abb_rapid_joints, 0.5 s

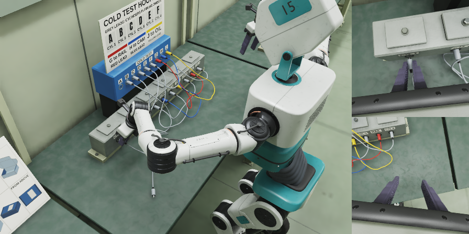R joints 119 74 -90 120 98 -103 59, 401 -348 261, 25 -6 -97, -23 -97 0, 64. L joints 106 66 -118 103 -105 58 -131, 546 375 78, 42 4 -91, 11 -99 1, 13. Torso joints 307. Base. Camera -230 967 1103, 47 -57 -68, -76 -65 1
T_ROB_R: MoveAbsJ [119.0,74.0,-89.9,119.7,98.3,-102.7,59.2], vmax, fine, tool0;
T_ROB_R: g_MoveTo 64.4;
T_ROB_L: MoveAbsJ [106.5,65.9,-117.7,103.5,-105.2,58.5,-130.5], vmax, fine, tool0;
T_ROB_L: g_MoveTo 13.4;
Set_torso [307.0];
Set_base [0.0,0.0,0.0];

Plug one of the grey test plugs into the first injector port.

T_ROB_R: MoveAbsJ [119.0,73.8,-89.9,119.4,98.3,-102.8,59.1], vmax, fine, tool0;
T_ROB_R: g_MoveTo 64.8;
T_ROB_L: MoveAbsJ [108.3,64.3,-120.3,101.9,-104.2,57.3,-130.9], vmax, fine, tool0;
T_ROB_L: g_MoveTo 0.0;
Set_torso [305.9];
Set_base [-0.1,0.0,0.0];
